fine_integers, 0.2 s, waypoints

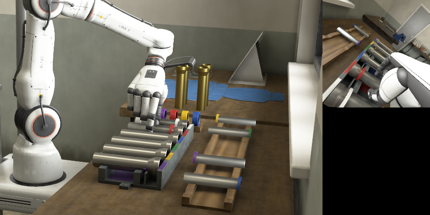R 385 129 51, 0 -6 -100, 1 -100 6, 30, tips 22 31 177, 22 103 178, 9 61 105, -14 57 94, -30 55 85. Camera 750 -1450 495, -20 95 -23, 97 22 5
38531,12853,5067,30823,88,-41,2997,2165,3076,17660,2197,10273,17848,874,6132,10508,-1390,5675,9381,-3014,5514,8478

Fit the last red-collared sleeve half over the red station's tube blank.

38540,12840,5118,30843,64,-36,2440,2065,3576,17660,2097,9673,17848,869,6151,10541,-1399,5706,9334,-2989,5509,8470
